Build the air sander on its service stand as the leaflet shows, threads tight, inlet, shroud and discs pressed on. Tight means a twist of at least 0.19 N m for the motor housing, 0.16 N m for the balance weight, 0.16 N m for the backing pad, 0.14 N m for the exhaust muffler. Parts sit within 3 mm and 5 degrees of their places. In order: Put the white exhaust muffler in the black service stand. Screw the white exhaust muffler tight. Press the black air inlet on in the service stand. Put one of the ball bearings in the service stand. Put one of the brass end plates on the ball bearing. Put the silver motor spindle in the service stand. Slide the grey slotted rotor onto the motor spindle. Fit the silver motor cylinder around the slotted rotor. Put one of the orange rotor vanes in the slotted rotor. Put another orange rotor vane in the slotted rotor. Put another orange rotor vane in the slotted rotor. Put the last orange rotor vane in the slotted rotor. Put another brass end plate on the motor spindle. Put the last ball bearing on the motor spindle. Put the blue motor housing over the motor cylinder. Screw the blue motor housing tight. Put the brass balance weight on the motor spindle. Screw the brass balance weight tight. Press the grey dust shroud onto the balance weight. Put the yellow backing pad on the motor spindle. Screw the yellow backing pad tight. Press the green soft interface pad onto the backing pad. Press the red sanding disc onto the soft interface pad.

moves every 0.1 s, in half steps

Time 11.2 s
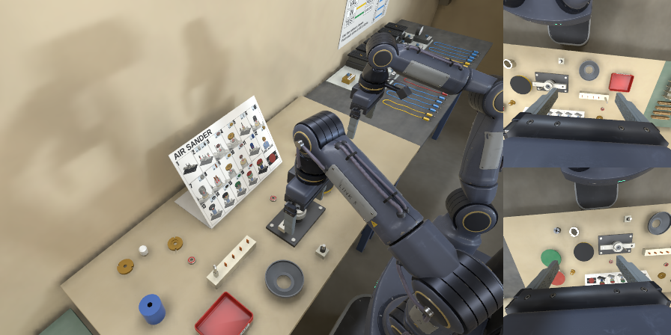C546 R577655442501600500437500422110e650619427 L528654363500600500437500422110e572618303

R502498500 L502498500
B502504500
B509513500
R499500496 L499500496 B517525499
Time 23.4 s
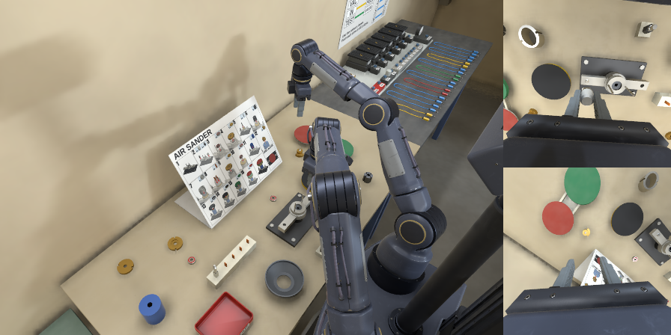C546 R540686503501600501512500401048e589645444 L550713437497600503436500423024e541634360

L502546498
L497536496
L497528496
L500518498
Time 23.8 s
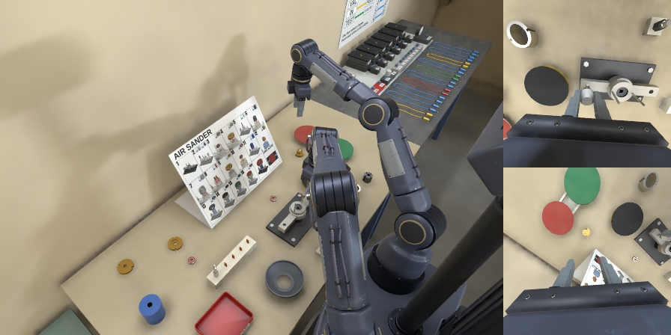C546 R540686503501600501512500401048e589645444 L549720437497600503436500423024e541635362

L499510496
hold
hold
hold
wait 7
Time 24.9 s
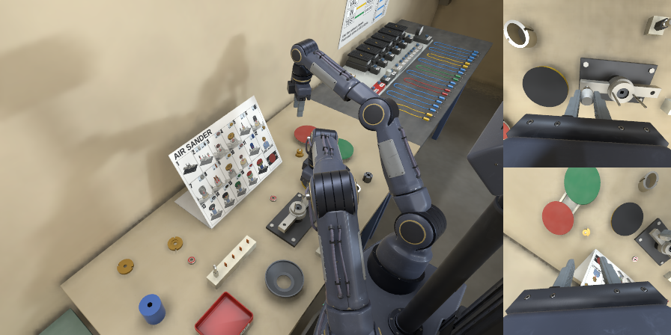C546 R540686503501600501512500401048e589645444 L549721437497600503436500423024e541636362

L500500498500504500500
L503500495498512500500
L505502495498514500500
L504504497
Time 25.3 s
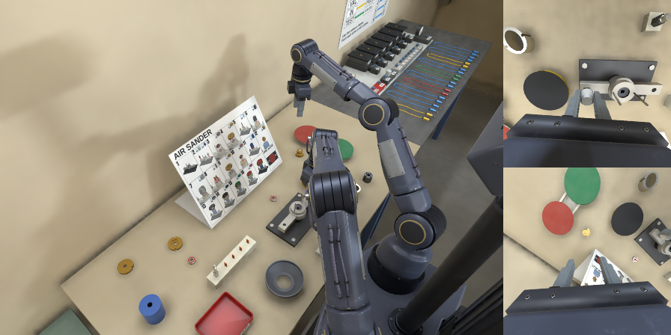C546 R540686503501600501512500401048e589645444 L550722437497600502431499428024e541636363

L502508498
L500510498
L499512496
L499510496
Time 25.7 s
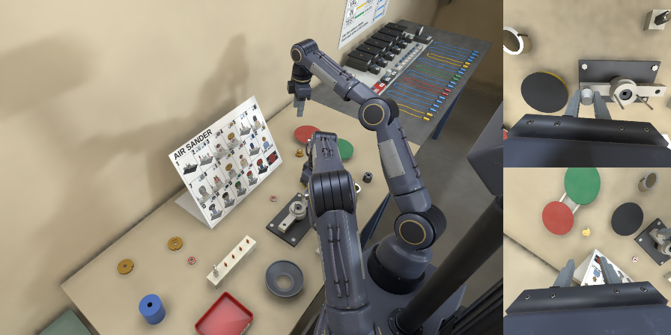C546 R540686503501600501512500401048e589645444 L550724437497600502431499428024e541637363

L500508498
L501508496
L502498498
hold
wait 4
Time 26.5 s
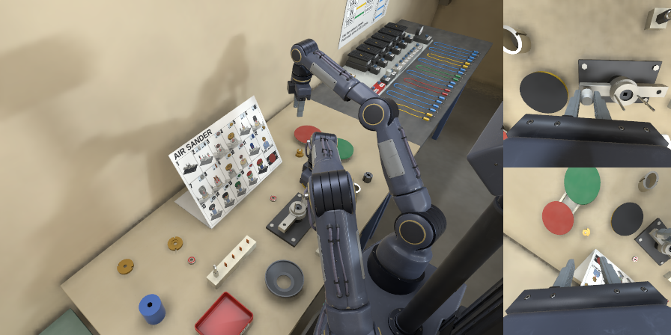C546 R540686503501600501512500401048e589645444 L550725437497600502431499428024e541637364

L501498496500548502500
L501498496498594502500
L501498496496610503500
L502498498495614505500
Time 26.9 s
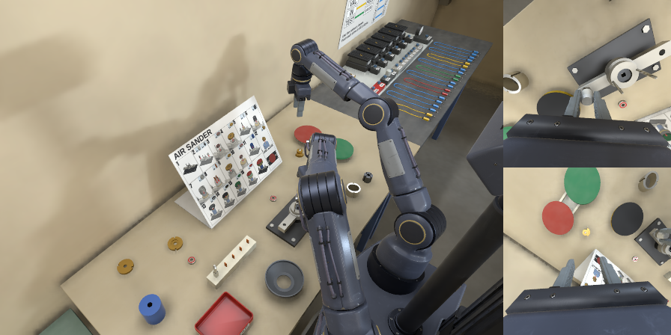C546 R540686503501600501512500401048e589645444 L549725437498600503401498484024e536638363

L502498498495614505500
L502498498495612505500
L502498498497614505500
L502498498497614505500
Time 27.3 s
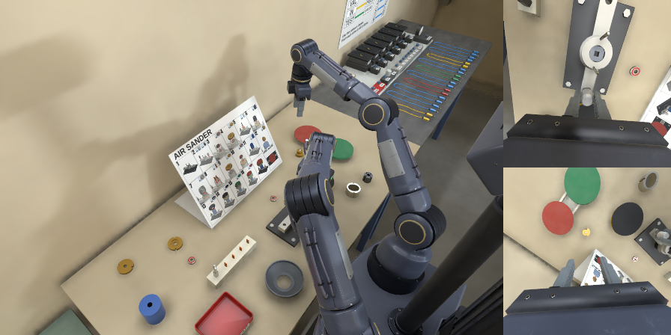C546 R540686503501600501512500401048e590645444 L549725437498600502422497562024e529641364

L502498498497616505500
L504498497497614505500
L504498497499616504500
L504498497498616502500
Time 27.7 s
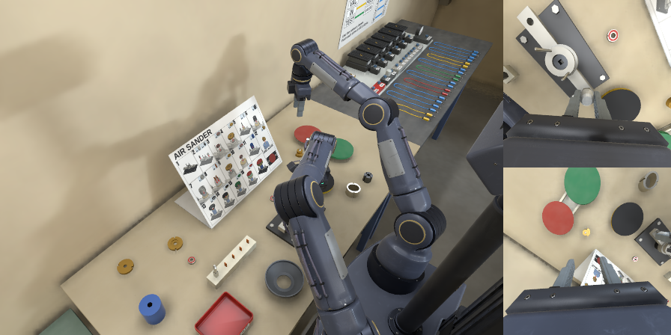C546 R540686503501600501512500401048e590645444 L548725437497600502495498600024e524644365

L504498497496616503500
L504498497496616503500e475526509
L504498497496614503500
L505498495496614503500
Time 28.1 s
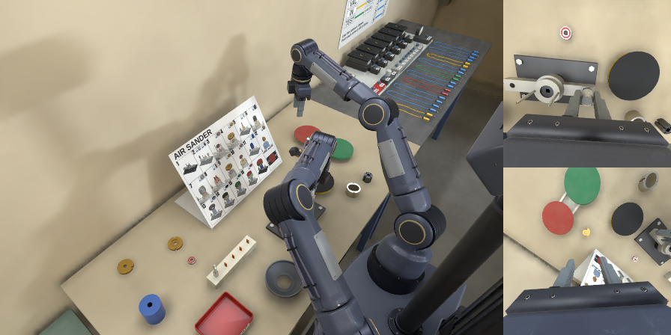C546 R540686503501600501512500401048e590645444 L548725438497600503571500570024e519649366

L505498495495614503500
L505498495495614505500
L503498495495616505500
L503498495495606505500e484526510
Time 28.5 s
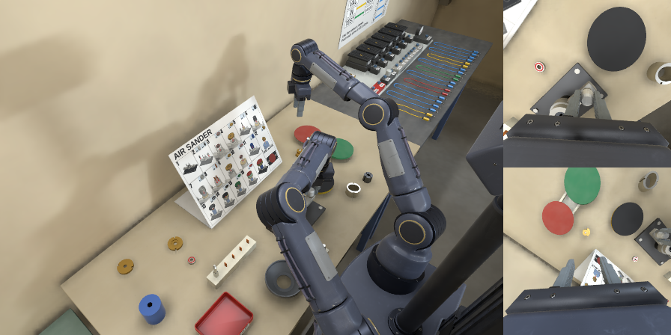C546 R540686503501600501512500401048e590645444 L549725438498600503600503494024e515653367

L503498493497568505500
hold
L503498493498506502500
hold
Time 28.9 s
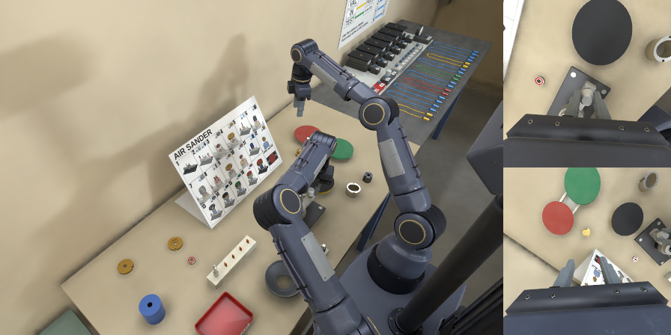C546 R540686503501600501512500401048e590645444 L549725438498600503597503475024e513655367

hold
L502498498500500500500
hold
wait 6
L500498498500500500515
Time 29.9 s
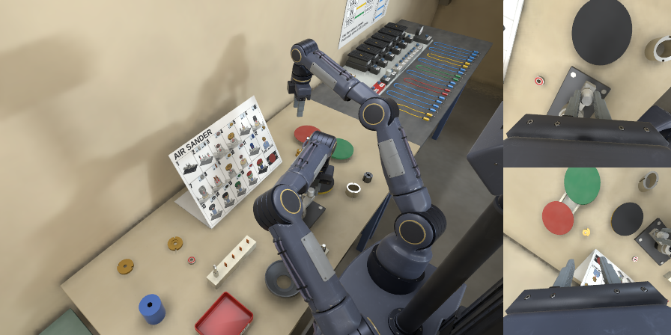C546 R540686503501600501512500401048e590645444 L549725438498600503597503475024e513655368

L501500496500494502510
L501500494500480502500
L499500494500448500500
L499498496502416498500
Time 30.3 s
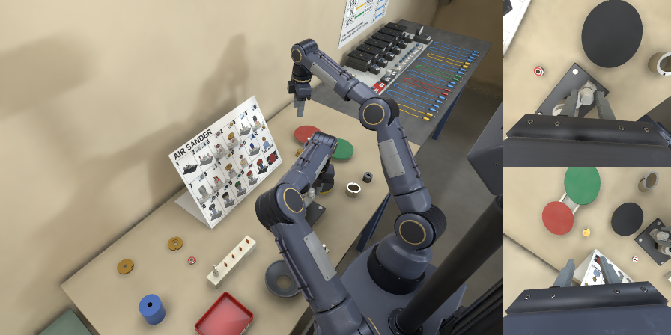C546 R540686503501600501512500401048e590645444 L549725438497600502600503501034e514654367

L500498498504394497500
L502498500504384497500
L502498498504382497500
L502498498504382499500e518484498
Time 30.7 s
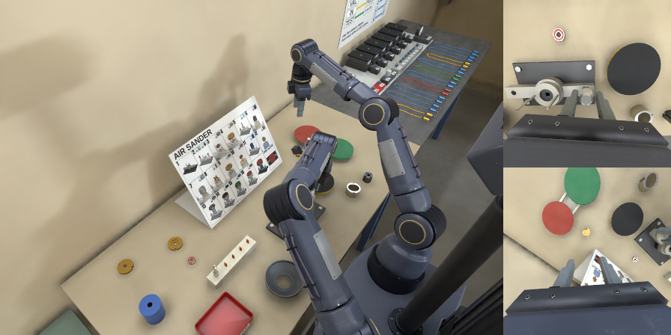C546 R540686503501600501512500401048e590645444 L549725438497600502564500577034e519649367

L499498496504382499500
L500498498504382497500
L499498496505380497500
L499498496505380497500
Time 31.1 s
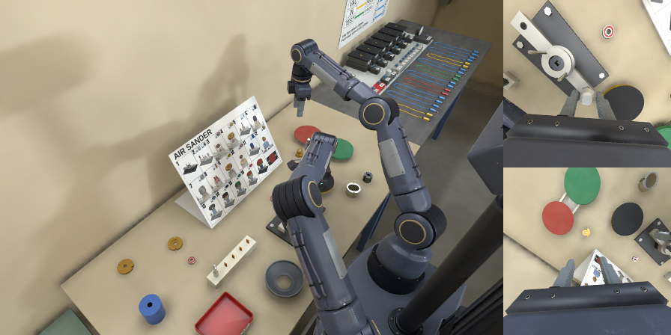C546 R540686503501600501512500401048e590645444 L549725437497600503481497598034e523645366

L501498494504380497500
L501498496504382497500
L502498498504382497500
L500498498504384497500
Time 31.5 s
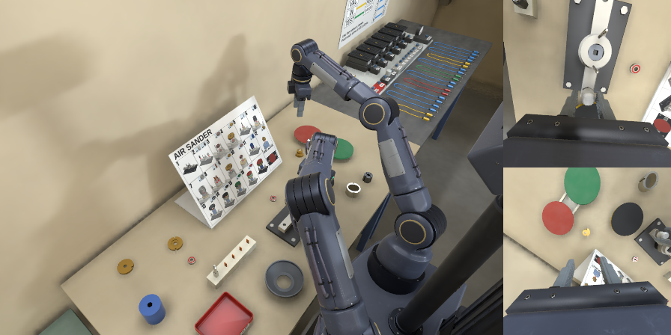C546 R540686503501600501512500401048e590645444 L549725437497600502413496548034e530641365

L500498498504380497500
L502498498505380497500
L502496498505382497500
L499496496504382497500e526494499
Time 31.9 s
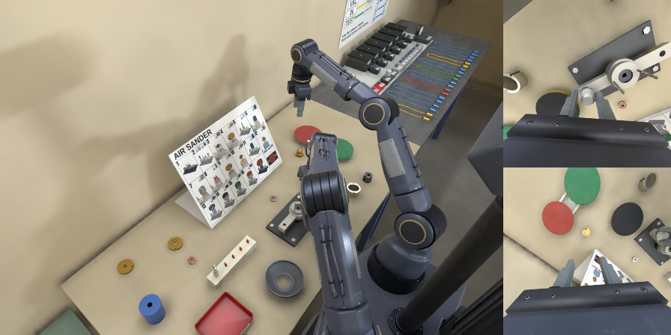C546 R540686503501600501512500401048e590645444 L550725437497600503408498462034e537638364

L500498498504384497500
L500498498504382497500
L500498498504382497500
L500498498505380497500
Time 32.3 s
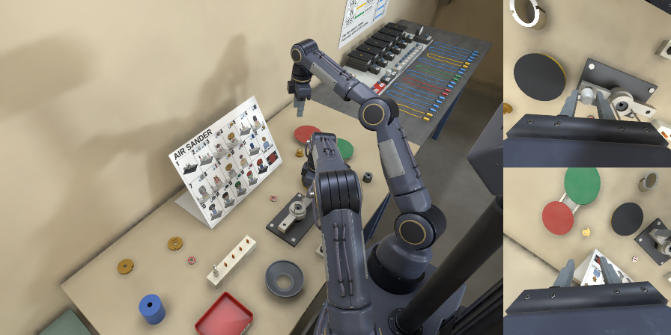C546 R540686503501600501512500401048e589645444 L549725438497600502471501404034e544637364

L499500496505382497500
L499498494504382497479
L501498496504380497500
L502498498504390497500
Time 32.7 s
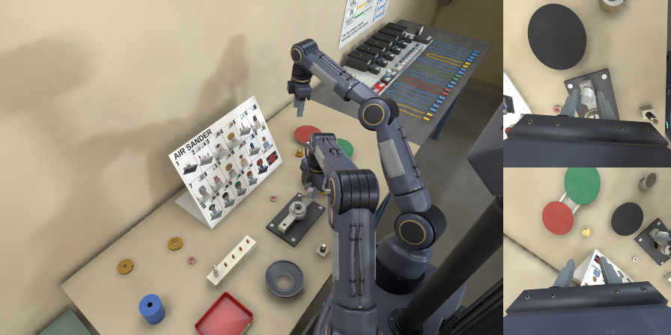C546 R540686503501600501512500401048e589645444 L549725438497600502555504417034e552635363

L502500498502432500500
hold
hold
hold
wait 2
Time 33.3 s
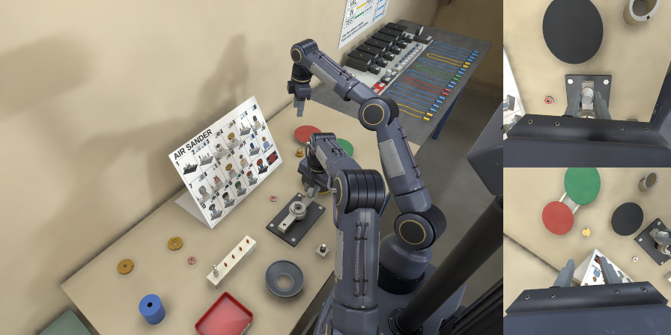C546 R540686503501600501512500401048e589645444 L549725438497600502571504430024e555636364

L501500496500548500500
L502500498498596502500
L502500498496618503500
L502500498496618503500
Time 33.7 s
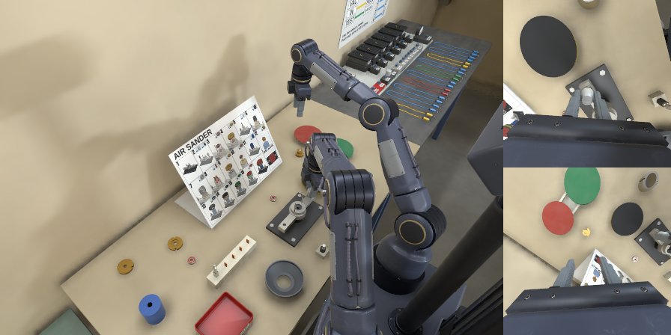C546 R540686503501600501512500401048e589645444 L549725438497600503512503401024e550636363

L502500498496620503500
L503500495496618503500
L503500495496618503500
L503500495495616503500
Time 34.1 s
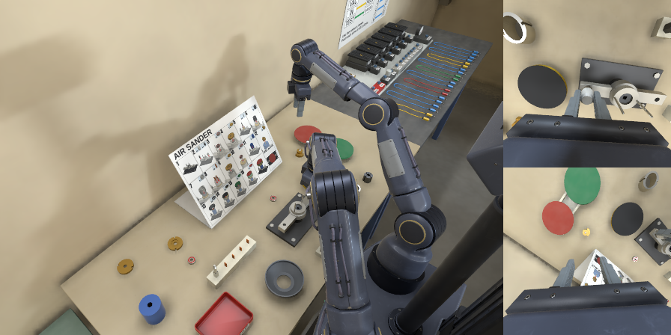C546 R540686503501600501512500401048e589645444 L549725438497600503440501420024e542636363

L503500495495616505500
L501500496495616505500e460516506
L501500496495616503500
L502500498495616505500
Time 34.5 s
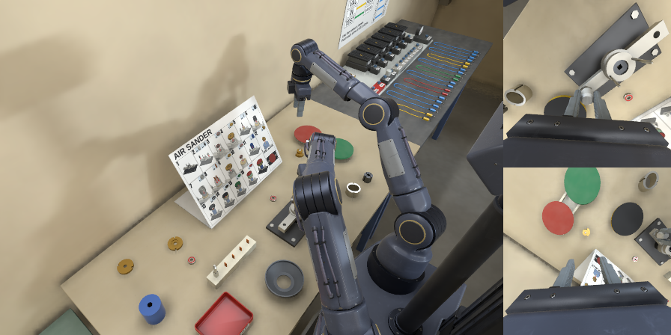C546 R540686503501600501512500401048e590645444 L549725437498600503400498504024e533639364

L502500498495616505500
L502500498495618505500
L501498496497616507500
L501498496497614505500
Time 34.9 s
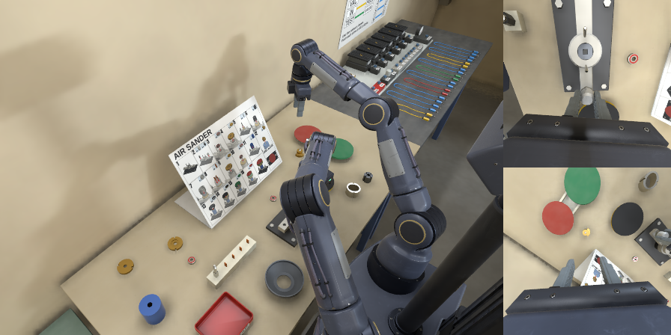C546 R540686504501600501512500401048e590645444 L549725437498600502431497573024e527642365

L501498496497614505500
L501498496497614505500
L503498495497618505500
L503498495496616503500
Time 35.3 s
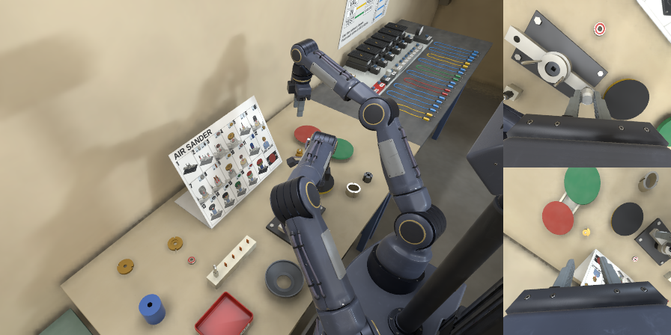C546 R540686503501600501512500401048e590645444 L549725437497600502509498600024e523646366

L503498495496618503500
L503498495496618503500
L503498495495616503500e475528507
L503498493495618503500
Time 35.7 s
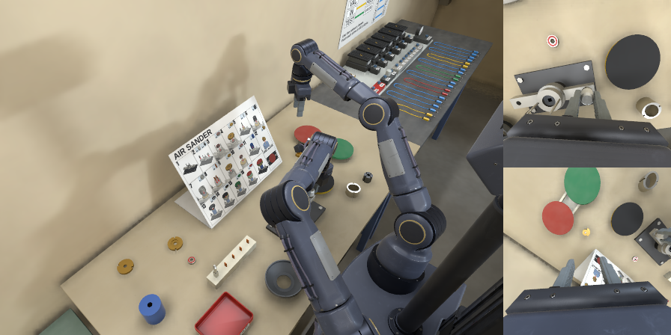C546 R540686503501600501512500401048e590645444 L548725438497600503588501547024e517650366

L503498495495616503500
L503500495495608505500
L503498495497568505500
L503498495496528503500
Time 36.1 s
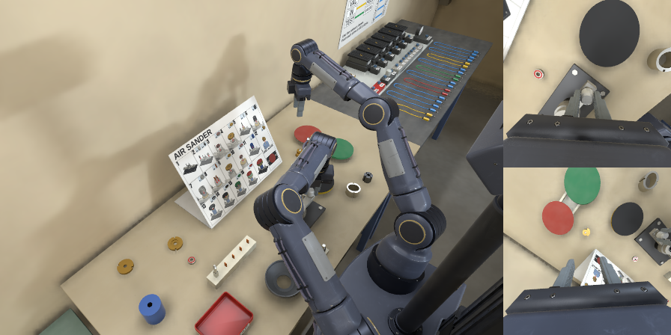C546 R540686503501600501512500401048e590645444 L549725438498600503599503487024e514654367

hold
hold
L500498498500500500500
hold
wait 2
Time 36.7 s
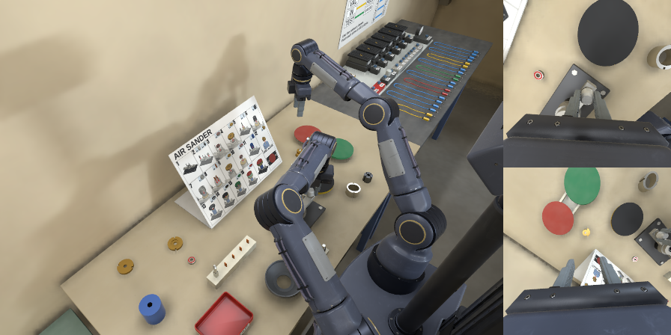C546 R540686503501600501512500401048e590645444 L549725438498600503599503485024e514654367

L502498498500492502515
L502498498500480502510
L504498497502448500500
L501498496502414500500
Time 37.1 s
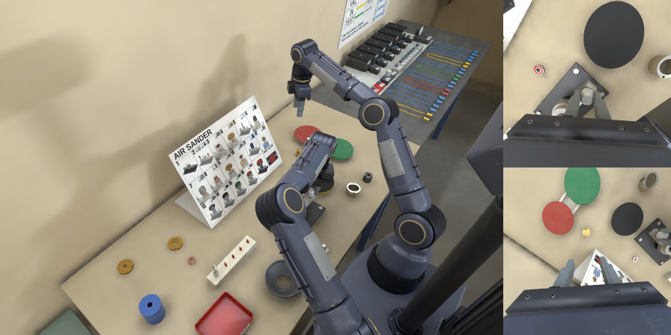C546 R540686503501600501512500401048e590645444 L548725438497600502600503497024e515653367

L501498496504392499500
L500498498504384499500
L500498498504380497500
L500498498504384497500e516486499
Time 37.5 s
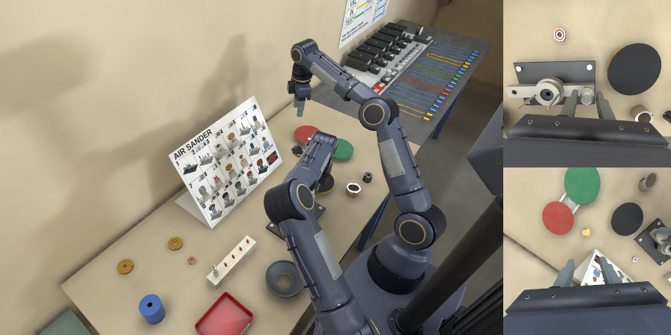C546 R540686503501600501512500401048e590645444 L549725437497600502564501577034e520648366

L500498498505380497500
L499498496505382497500
L501498496504382497500
L501500496504380497500
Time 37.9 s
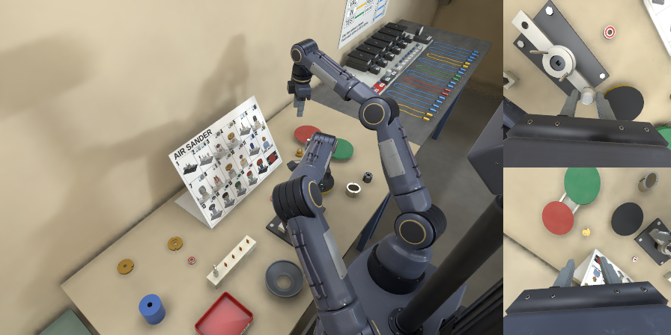C546 R540686503501600501512500401048e590645444 L549725437497600502480497598034e524644365

L500498498504382497500
L499498496504380497500
L500498498504380497500
L502498498504382497500
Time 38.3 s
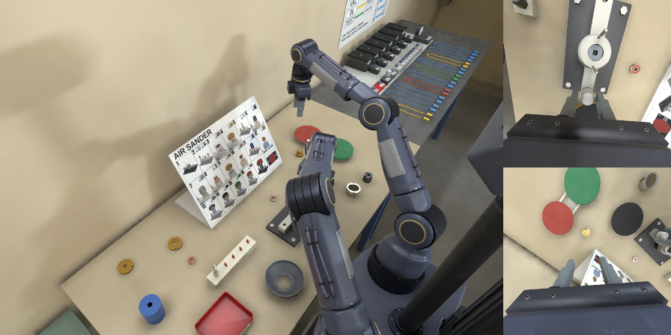C546 R540686503501600501512500401048e590645444 L549726437497600502412496548034e531641365

L502498498505380497500
L502498498505380497500
L499498496504378497500
L499498496504382497500e527496501
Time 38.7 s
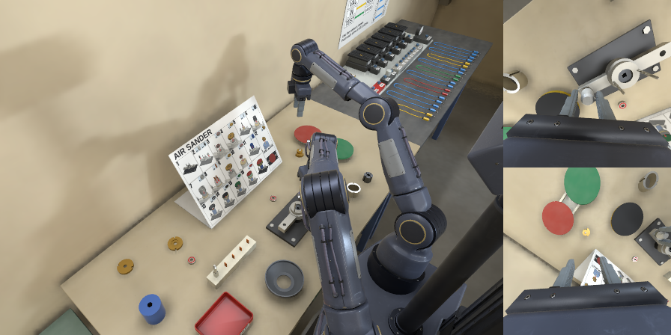C546 R540686503501600501512500401048e590645444 L549725437497600502408498462034e538638364

L500498498504382497500
L500498498504382497500
L502498498505382497500
L501500496505382497500
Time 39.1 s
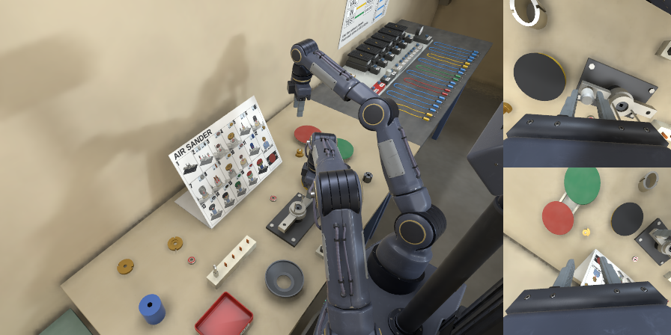C546 R540686503501600501512500401048e589645444 L549725438497600502471501404034e545636364

L499498496504382497500
L500498498504382497479
L500498498504380497500
L501498496504388497500
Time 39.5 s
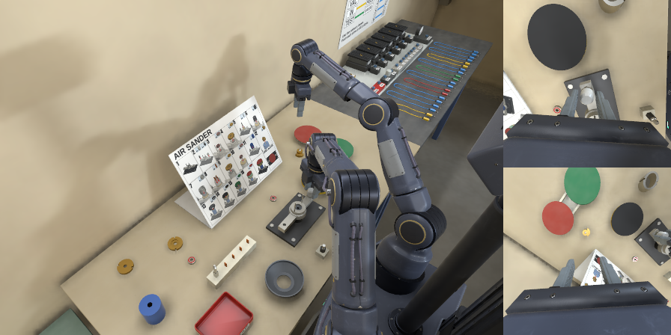C546 R540686503501600501512500401048e589645444 L549725438497600502556503417034e553636364

L501498496504430499500
hold
L501498496500498500500
hold
hold
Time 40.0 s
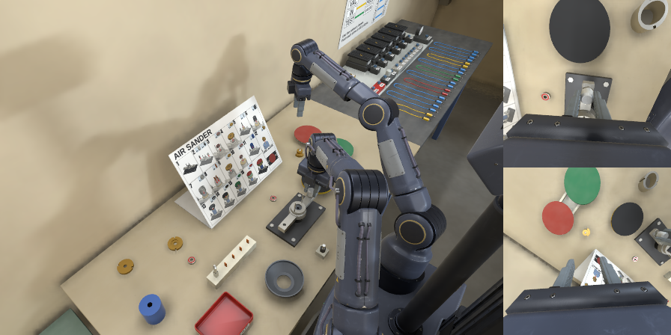C546 R540686503501600501512500401048e589645444 L549725438497600503579504439024e556636363

hold
L501498496498550502500
L501500494496600503500
L503498495496622503500
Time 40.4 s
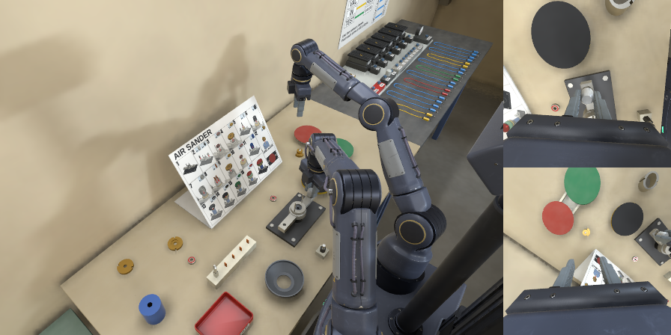C546 R540686503501600501512500401048e589645444 L549725438497600503543504410024e553635363

L503498495495622503500
L503498495495622503500
L503498495496624503500
L503500495496624503500
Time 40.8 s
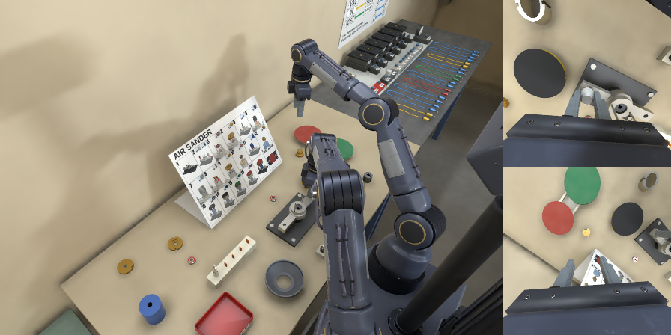C546 R540686503501600501512500401048e589645444 L549725438497600503457502410024e545636363

L503500495495624503500
L503500495495624503500
L501500496495622503500
L501500496495624505500
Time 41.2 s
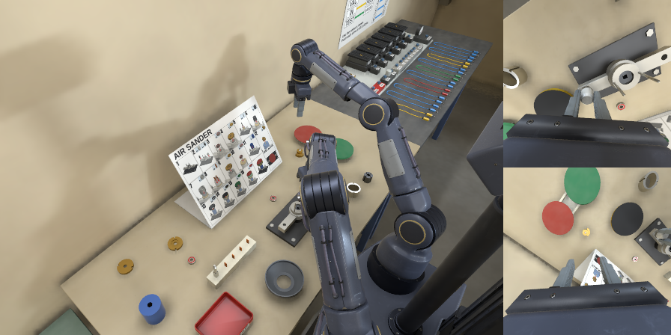C546 R540686503501600501512500401048e590645444 L549725437498600504402499478024e537638363

L501500496493622506500e463520508
L503500495495620505500
L503500495495624505500
L503500495495622507500
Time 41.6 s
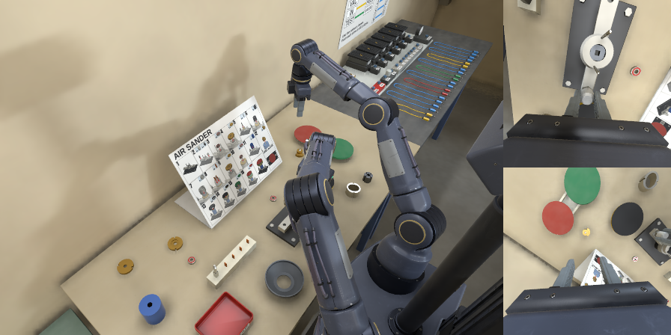C546 R540686503501600501512500401048e590645444 L549725437498600502415497553024e529641364

L504500497497624507500
L504500497497622505500
L504500497496622503500
L504500497496622503500
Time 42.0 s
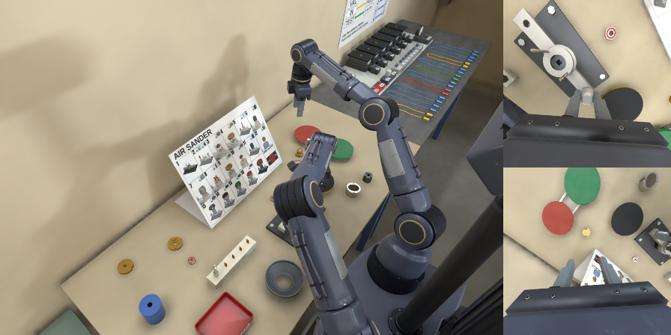C546 R540686503501600501512500401048e590645444 L549726437497600502500498600024e524645366

L504500497496622503500
L504500497496622503500
L504500497496622503500e471528508
L504500497495622503500
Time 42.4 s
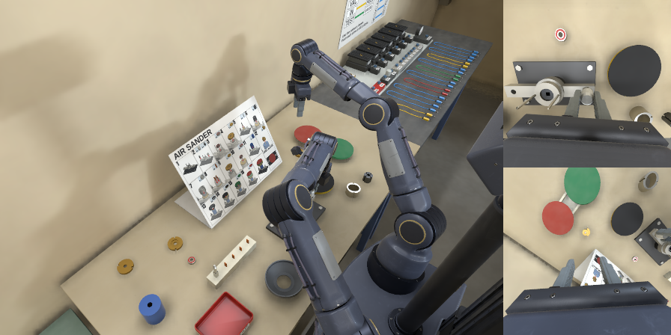C546 R540686503501600501512500401048e590645444 L548726438497600503578501563024e519649366

L504500497495622503500
L504500497495624503500
L503500495495614503500
L503500495496574503500
